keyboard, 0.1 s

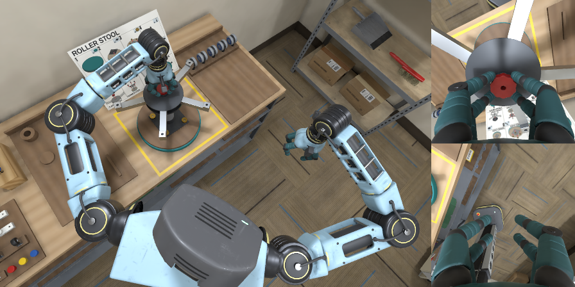R 337 735 261, 1 100 0, 95 -1 -31, 36, tips 19 -26 131, 19 26 131, -19 26 131, -19 -26 131. L -128 777 504, 0 100 0, -96 0 -29, 23, tips 19 20 130, 19 -20 130, -19 -20 130, -19 20 130. Base. Camera 1861, 8 93 35, 100 -9 0

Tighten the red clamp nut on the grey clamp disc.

R> x1 L> f1 e13 x15 thumb 0 2 1 index 0 -3 1 middle 0 -3 1 ring 0 3 1
